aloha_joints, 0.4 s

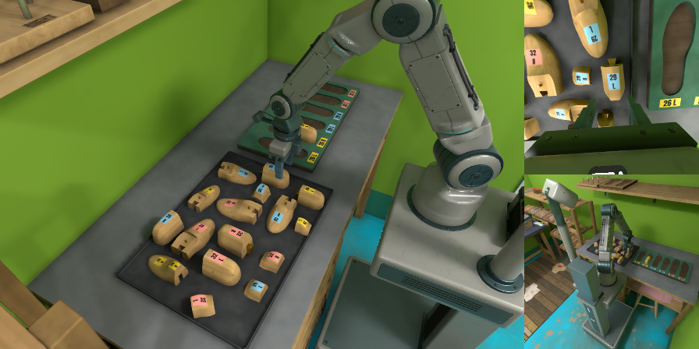R joints -23 29 -23 122 20 32 -13, 478 29 82, 0 0 -100, -2 -100 0, 55. Torso joints 515. Base. Camera 202 727 802, 31 -63 -71, -90 -44 0
[-0.408, 0.505, -0.401, 2.130, 0.353, 0.567, -0.226, 0.50, 0.515, 0.000, 0.000, 0.000]

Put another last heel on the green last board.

[-0.402, 0.509, -0.399, 2.116, 0.351, 0.576, -0.231, 0.50, 0.515, 0.000, 0.000, 0.000]
